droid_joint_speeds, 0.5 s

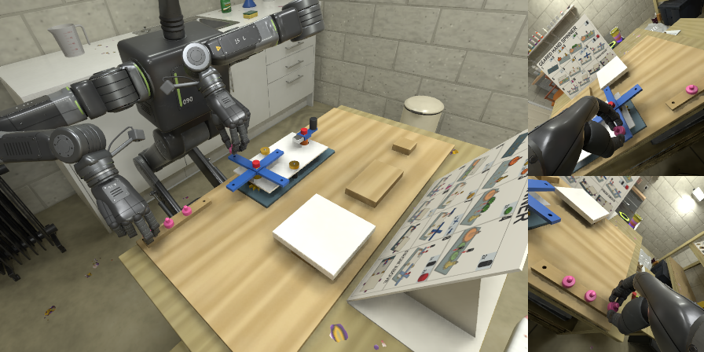R joints 115 99 -102 134 -112 65 -140, 390 -377 47, 0 0 -100, 100 0 0, 13, tips 16 34 123, 24 61 124, 5 62 124, -10 42 56, -22 41 51. L joints 120 0 -91 115 74 -96 114, 369 -97 108, 0 0 -100, -100 1 0, 12, tips 15 -34 124, 23 -62 125, 5 -61 124, -10 -43 56, -22 -42 51. Torso joints 182. Base. Camera 879 -467 519, -57 52 -64, 72 69 -8

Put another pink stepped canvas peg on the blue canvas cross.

[0.08, -0.27, 0.19, -0.04, 0.16, 0.24, 0.17, 1.00, 0.000, 0.008, -0.004, -0.002, -0.002, -0.001, 0.000, -0.005, -0.002, 0.000, 0.005, -0.002, 0.000, 0.000, 0.000, 0.00, 0.00, 0.00, 0.00, 0.00, 0.00, 0.00, 1.00, 0.000, 0.000, 0.000, 0.000, 0.000, 0.000, 0.000, 0.000, 0.000, 0.000, 0.000, 0.000, 0.000, 0.000, 0.000, 0.000, 0.000, 0.000, 0.000]
